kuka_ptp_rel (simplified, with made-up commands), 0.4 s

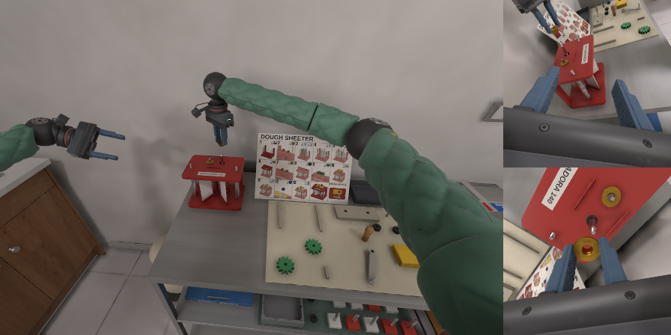R joints 83 24 -76 79 82 -99 -70, 912 -47 1155, 0 0 -100, 83 55 0, 29. L joints 75 56 -75 82 152 -73 61, 856 302 1197, -11 -95 -31, -79 27 -55, 65. Torso joints 795. Base. Camera 155 -12 1570, 79 -17 -59, -20 -98 1

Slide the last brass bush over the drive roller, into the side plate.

R: PTP_REL {A1 -0.45, A2 -0.78, A3 -1.14, A4 -1.26, A5 -0.37, A6 1.47, A7 -0.37}
R: GRIP(0.3)
